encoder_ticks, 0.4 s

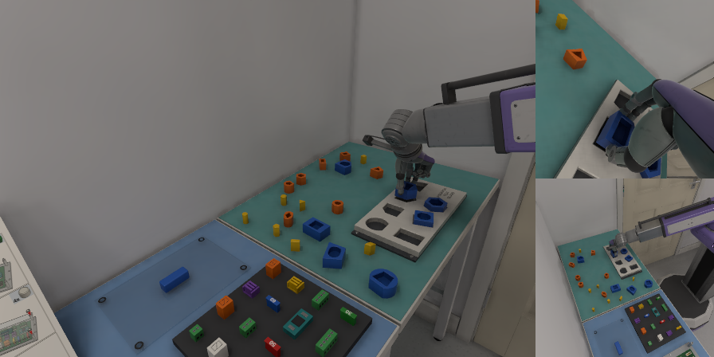R joints 21 69 116 -40 -62 86, 582 -312 795, -2 0 -100, -1 -100 0, 42, tips 15 17 122, 23 74 123, 6 74 123, -8 29 64, -17 31 56. Torso joints 706. Base. Camera 278 510 1272, 63 -62 -47, -72 -69 -6
2288,2837,116,1592,1341,3027,42,15,17,122,23,74,123,6,74,123,-8,29,64,-17,31,56,706,0,0,2048

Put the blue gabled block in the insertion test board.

2291,2829,116,1590,1365,3007,28,17,45,114,21,59,120,6,60,119,-8,29,63,-16,31,56,706,0,0,2048
